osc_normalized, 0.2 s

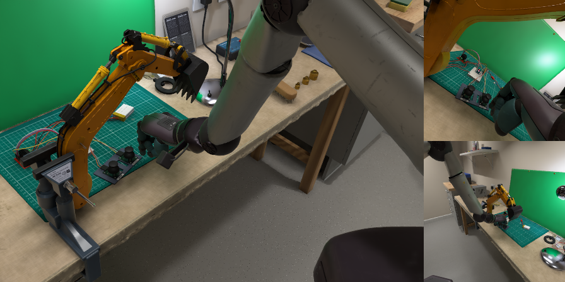R 537 424 52, 24 28 -93, 62 69 37, 0, tips 21 44 81, 17 47 124, 6 43 75, -10 40 66, -22 39 60. Camera -181 370 711, 75 -10 -65, -4 -99 11

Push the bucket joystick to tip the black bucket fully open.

[0.002, 0.000, -0.002, 0.000, 0.000, 0.000, 1.00, 0.000, 0.000, 0.000, 0.000, 0.000, 0.000, 0.000, 0.000, 0.000, 0.000, 0.000, 0.000, 0.000, 0.000, 0.000]
